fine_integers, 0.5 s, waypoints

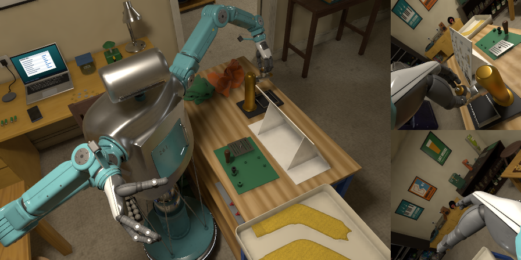R 408 -357 641, 93 37 0, 35 -89 -29, 96, tips 15 -12 123, 21 106 124, 4 106 125. L 242 672 252, 0 -1 -100, -87 50 0, 33, tips 15 -23 124, 24 -70 125, 6 -70 125. Base. Camera 695 -556 1223, -42 54 -73, 85 51 -11
40826,-35750,64143,-19381,-793,-18341,9600,1504,-1192,12311,2122,10562,12426,404,10620,12531,24171,67207,25237,15676,-27144,65,3273,1546,-2262,12391,2415,-7027,12528,593,-7044,12532,0,0,0

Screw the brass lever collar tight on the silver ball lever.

40827,-35743,64145,-19381,-795,-18342,9600,1501,-1189,12311,2123,10560,12426,403,10618,12532,24189,67241,25252,14820,-27621,56,37,1554,-3539,12446,2418,-5766,12533,593,-5782,12537,-9,-10,2
